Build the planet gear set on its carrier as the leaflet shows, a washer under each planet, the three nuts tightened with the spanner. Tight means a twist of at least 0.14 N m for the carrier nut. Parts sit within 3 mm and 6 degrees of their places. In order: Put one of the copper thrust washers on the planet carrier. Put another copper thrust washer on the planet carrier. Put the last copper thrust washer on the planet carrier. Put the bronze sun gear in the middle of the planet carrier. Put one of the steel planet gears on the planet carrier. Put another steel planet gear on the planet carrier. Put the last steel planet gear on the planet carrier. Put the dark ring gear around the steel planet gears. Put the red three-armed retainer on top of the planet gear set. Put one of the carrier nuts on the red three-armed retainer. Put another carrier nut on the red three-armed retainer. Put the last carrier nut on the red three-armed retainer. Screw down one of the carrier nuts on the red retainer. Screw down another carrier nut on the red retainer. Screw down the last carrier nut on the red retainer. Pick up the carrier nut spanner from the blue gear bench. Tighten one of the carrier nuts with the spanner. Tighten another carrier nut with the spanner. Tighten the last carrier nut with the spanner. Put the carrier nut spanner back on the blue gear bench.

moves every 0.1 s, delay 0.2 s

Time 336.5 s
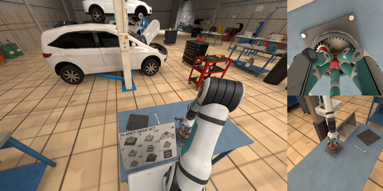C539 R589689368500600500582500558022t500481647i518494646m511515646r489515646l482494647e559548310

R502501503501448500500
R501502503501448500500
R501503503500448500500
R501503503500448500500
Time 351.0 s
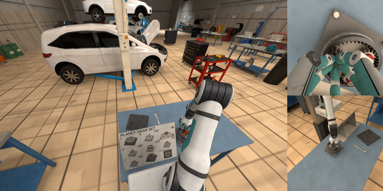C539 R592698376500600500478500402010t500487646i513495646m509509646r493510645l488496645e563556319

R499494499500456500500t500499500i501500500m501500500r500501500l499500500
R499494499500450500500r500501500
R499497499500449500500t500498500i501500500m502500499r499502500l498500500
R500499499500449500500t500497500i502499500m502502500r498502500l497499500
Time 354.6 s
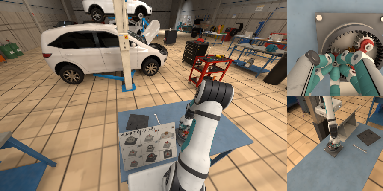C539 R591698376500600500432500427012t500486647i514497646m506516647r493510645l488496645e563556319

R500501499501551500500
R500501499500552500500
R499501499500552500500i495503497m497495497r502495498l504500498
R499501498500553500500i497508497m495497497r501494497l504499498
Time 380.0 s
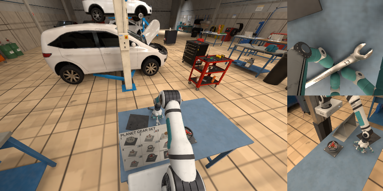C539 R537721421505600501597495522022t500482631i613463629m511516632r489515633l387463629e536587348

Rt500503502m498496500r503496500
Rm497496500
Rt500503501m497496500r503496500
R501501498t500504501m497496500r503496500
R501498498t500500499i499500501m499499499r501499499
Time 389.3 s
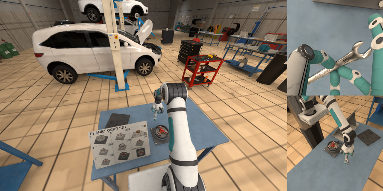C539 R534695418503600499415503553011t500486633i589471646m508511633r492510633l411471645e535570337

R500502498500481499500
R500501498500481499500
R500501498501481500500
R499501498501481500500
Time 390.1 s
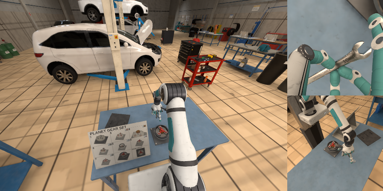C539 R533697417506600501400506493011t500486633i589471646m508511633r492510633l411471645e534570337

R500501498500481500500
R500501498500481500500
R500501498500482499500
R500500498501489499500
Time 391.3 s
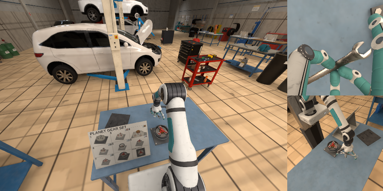C539 R532700416506600505422508438011t500486633i589471646m508511633r492510633l411471645e533569337

R498504496501482500500
R496510493501489500500
R494518490
R491526488
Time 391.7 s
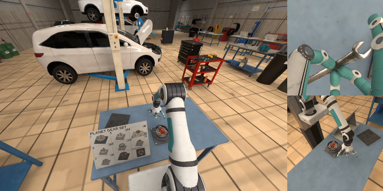C539 R531702414505600507441509420011t500486633i589471646m508511633r492510633l411471645e533569337

R489531487
R493527490
R498519495
R501513498
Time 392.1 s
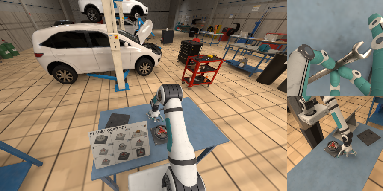C539 R527715410505600507442509419011t500486633i589471646m508511633r492510633l411471645e530574340

R501509499t500505496m501497499
R501504500t500502499m500499500r500499500
R501504499t500499500m500501500r500501500
Rm501501500r499501500
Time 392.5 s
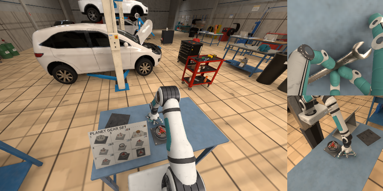C539 R526719409505600508442509419011t500486633i590471645m508511633r492510633l411471644e530577342

Rt500499500m501501500
Rt500498500m501501500r499501500
Rt500496500i500499500m502503500r498503500l499500500
Rt500494500i505498497m504505500r496506500l492497496
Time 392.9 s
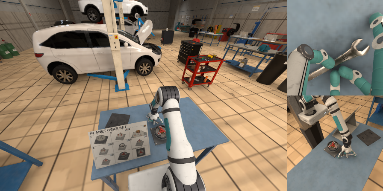C539 R526719410506599508442510419013t500485633i590471645m508512633r491511633l410471644e530577342

Rt500496500i512496493l483495490
Ri515496491m502503500r498503500l486496491
Ri518495486l483495487
Ri514496488l491497492
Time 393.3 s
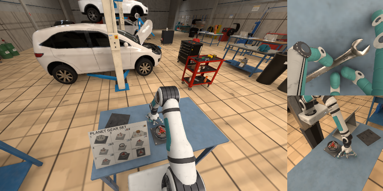C539 R526720409506600508442510419024t500480633i596468641m511516633r488516633l402468640e530577342

Ri505498495l495498496
Ri503499497
Ri499500500l498499498
Ri499500500
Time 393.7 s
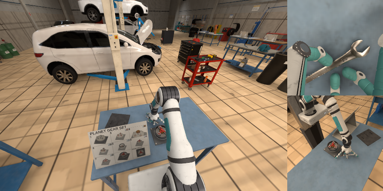C539 R527720409505600507442509419025t500479633i613464629m512517633r488517633l389464631e530577342

Ri500499500
R501499500499500500500i501500499l500500499
R502499502495500503500
R502500504491500506500l499500499
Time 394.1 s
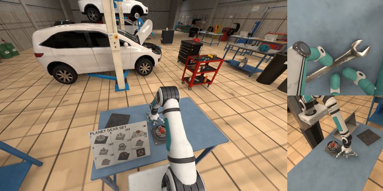C539 R527720409505600507442509419025t500479633i612463629m512517633r488517633l387463629e530577342

R502501504492500506500l496499496
R502502502495501504500l496499496
R501501499
R501501499500500501500r500500499l498499498
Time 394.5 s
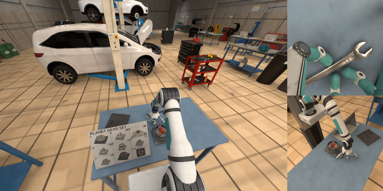C539 R527721410499600497442497419026t500479633i613464629m512517633r488517633l390464632e532582344

Rt500499501i500500501l498499497
Rt500501501m499498500r502498500
Rt500504501m497495499r503496500l498499498
hold
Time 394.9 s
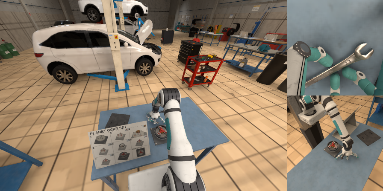C539 R527721411497600496441495419025t500480632i613463628m512517633r488516632l389464631e533583345

Rt500504501m497495500r503496500
R500500498t500504501m497496500r503496500
Rt500504501m499500500r503496500
Rt500500499m499499499r500499499
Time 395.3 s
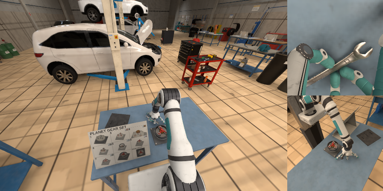C539 R527721411497600496441495419015t500485632i613464629m509513633r491513633l389464631e533583345

Rt500502497i498500501m499497497r501498497l501500500
Ri496501503l503501502
Rt500504498i496501504r501497498l503501503
Ri497501502m499497499r501498499l502501502
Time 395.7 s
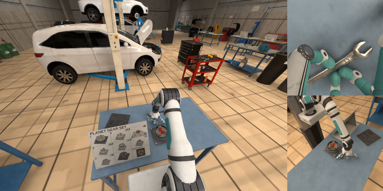C539 R527721411497600496441495419012t500486632i612464630m508512632r492511633l389464631e533582345

R501498499i498501502l502501502
R501495499i497501503
R501492498i495502504m499496498r501497498
R500491498i498501502
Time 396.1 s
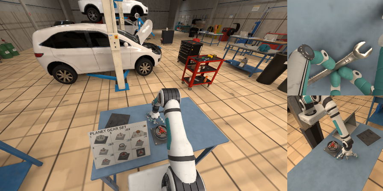C539 R527720411497600496441495419011t500486632i608465633m508512633r493511633l392465634e533582345

R500491499i498500501l501500501
R501492499
hold
Ri497501502r500497498
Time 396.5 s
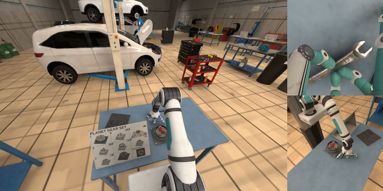C539 R527717410497600496441495419011t500486632i604466637m508511633r493511633l394465635e533579343

hold
hold
R501489497
R502479494i498501501m500496498
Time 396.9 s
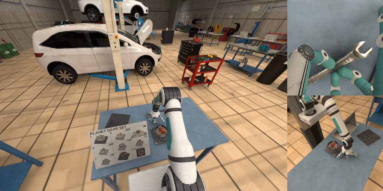C539 R527717410497600496441495419011t500486632i601467638m508511633r492511633l394465635e533579343

R503471489
R504468483l501500501
R504469477502499497500
R503474472504499494500i499500501
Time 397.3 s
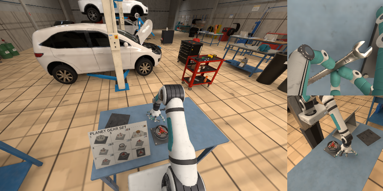C539 R528707407497600496441495419011t500486632i599468639m508511633r492511633l394465635e534573339

R503478468505499493500
R504481467504498493500
R504485470503499495500
R504489475502499497500
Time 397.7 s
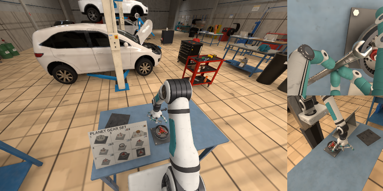C539 R530697395505600503442505418011t500486632i599468640m508511633r492511633l396466637e533559328

R504493483
R503497489
R502499495
R501499498
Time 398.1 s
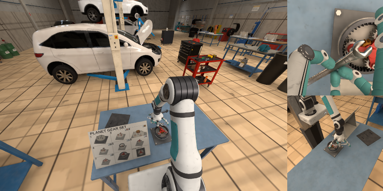C539 R531693386509599505444510418011t500486632i598468640m508511633r492511633l396466637e532551319

hold
Rt500504497m501497499r499497499
R499500500
R492502504501502499500
R484506508502503498500
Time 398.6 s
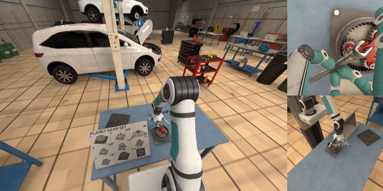C539 R531693385509599505444509418011t500486632i598468640m508511633r492511633l396466637e532551318

R483510509502503498500
R486513506501502499500
R493513503
R499511499
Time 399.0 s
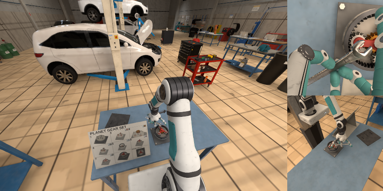C539 R526696388512599506441512420011t500486632i598468640m508511633r492511633l396466637e529554321

R501507498501500500500
R501505498
hold
hold
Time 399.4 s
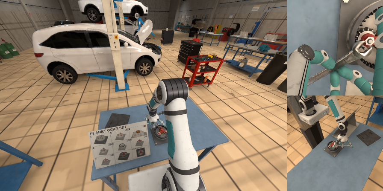C539 R524701388512599507441513421011t500486632i598468640m508511633r492511633l396466637e527557325

hold
R501500499
R501502499
hold
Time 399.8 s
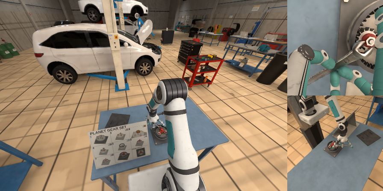C539 R523702389512599507441513421011t500486632i598468640m508511633r492511633l396466637e527557325

hold
hold
R502499499
R504499499
R506499498
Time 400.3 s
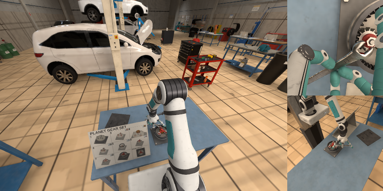C539 R523702388512599507441513421011t500486632i598468640m508511632r492511633l396466637e527558325

R507499497
R508498496
R507498497
R504499498t500504496m501498500r499496497
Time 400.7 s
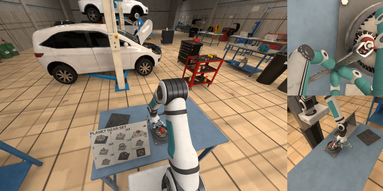C539 R525702388512599507441513421011t500486632i598468640m508511632r492511633l396466637e528557325

hold
hold
R503500502500507500500
R505500504500514500500
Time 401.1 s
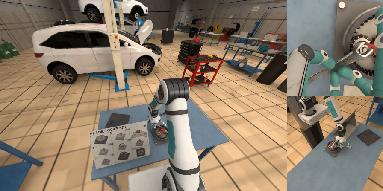C539 R527702387512599507441513421011t500486632i598468640m508511632r492511633l396466637e529557325

R506499505500516500500
R507499504500515501500
R507499504500514501500
R507499503500513500500
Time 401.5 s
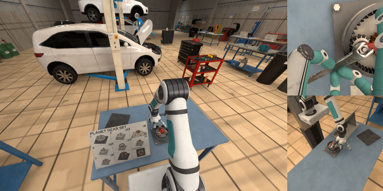C539 R528702389514599505429513431012t500486632i598468640m508511632r492511633l396466637e529558326

R506499503501513500500
R506499503501513500500
R506499503500512500500
R505500502500510500500
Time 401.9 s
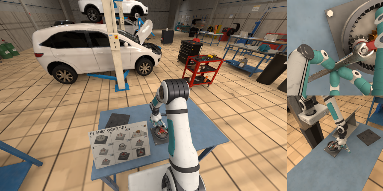C539 R531702391514599502414513450012t500486632i598468640m507511632r491511633l396466637e531559328

R504500501500506500500
hold
hold
Ri499501500r501496497
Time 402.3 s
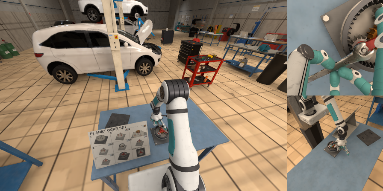C539 R533702392514599499409513461012t500486632i598468640m507511632r491511633l396466637e531560329

R500499499501499500500t500505496i498501501r501495496l501501501
R497499498501493500500t500506496i496502502m501497500r502495496l502501502
R495500496500487500500i495502503l503501502
R494500495500485500500i494502503l503501502
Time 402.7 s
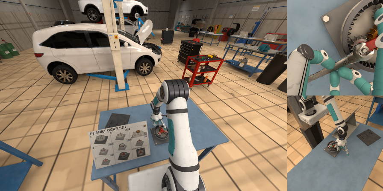C539 R533702392514599500409513461012t500486632i597468641m507511632r491511633l396466637e531560329

R494500495500485500500r502494496l503501502
R495499494500486501500t500506495i497501502m502498501l504501502
R496499494500487501500
R497499495501487500500l504501502
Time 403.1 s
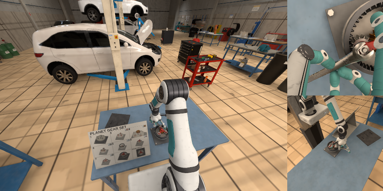C539 R530702390514599503419513442011t500486632i591470644m507510632r491511633l400467639e530559328

R497499495500487500500i499500500l505502503
R497498494500488500500
R497499495501489500500l504502502
R499501496501494501500
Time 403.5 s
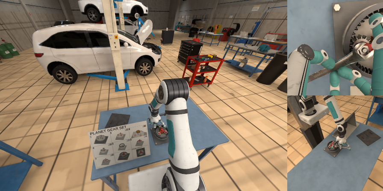C539 R528702388513599506434513426011t500486632i589471645m508510632r491511633l406469643e529557325

R500502498501498502500
Rl502500501
hold
hold
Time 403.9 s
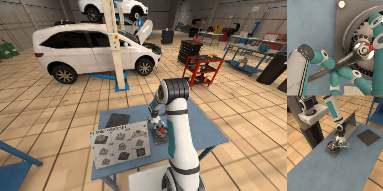C539 R527703387511599508441513421011t500486632i589471645m508511633r492510633l409471644e529557325

R500497499
R499494500
R497491501
R494490502
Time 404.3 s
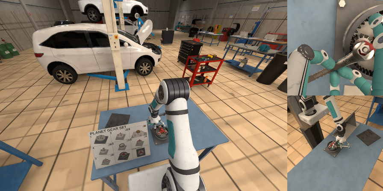C539 R526702387511599508440513421011t500486632i589471645m508511633r492510632l410471645e529556324

R491488503
R490487503
R492489503
R495493502
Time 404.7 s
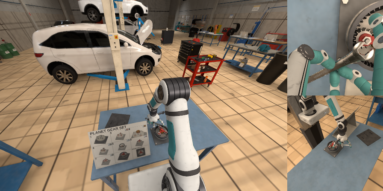C539 R523698388511599508440513421011t500486632i589471645m508511633r492510632l410471645e528555323

Rr501496497
hold
R501499499
hold
R500499500
R498497507
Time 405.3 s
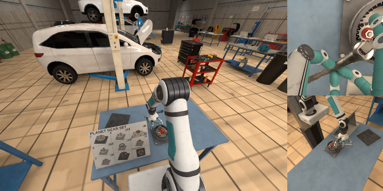C539 R521696389511599508440513421011t500486632i589471645m508511633r492510632l410471645e527554322

R495498514
R492510520500500501500
R490524523500500503500
R491531524500500503500
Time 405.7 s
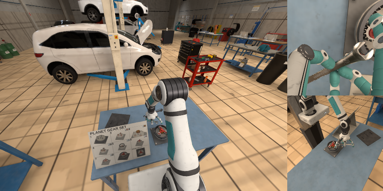C539 R519696394511599508440513421011t500486632i589471645m508511633r492510632l410471645e526556323

R493531524501500503500
R494528520
R495526516
R497520510
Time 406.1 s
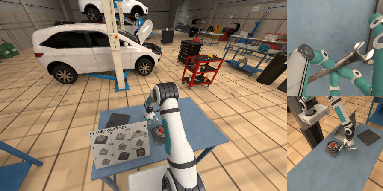C539 R515710404507599508440510421011t500486632i589471645m508511633r492510632l410471645e524567334

R499514504m501497499r501497498
R500510501
R501508499t500505496m500498499r501498499
R501504499t500502499m500499500r500499500
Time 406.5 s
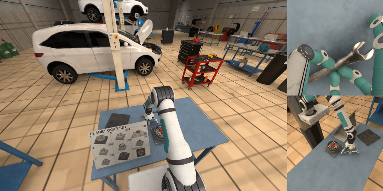C539 R514718408507599508440510421011t500486632i589471645m508510633r492510632l410471645e523576340

Rt500499500m500501500r499500500
Rr499501500
Rt500499500m501501500
Rt500498500m501501500r499502500
